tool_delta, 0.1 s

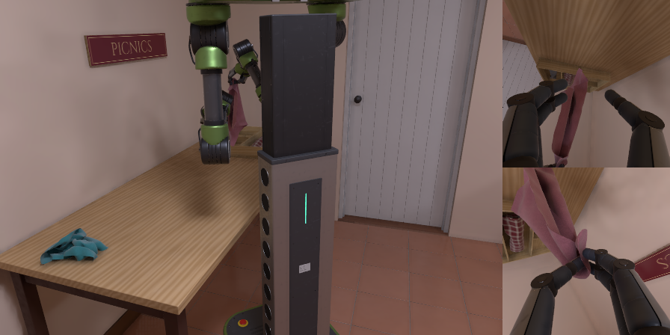R -102 238 1936, -54 56 63, -83 -48 -29, 0, tips 0 -8 144, 12 3 147, -12 2 148. L -180 420 1753, 10 68 72, -99 1 13, 54, tips 0 36 145, 12 -35 147, -12 -35 147. Base. Camera 726, -1 34 94, 100 3 0

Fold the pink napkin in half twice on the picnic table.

R501499499493490520500t500517491i500485492m500483491 L500500500500500500501t500500500i500500500m500500500 B500500500
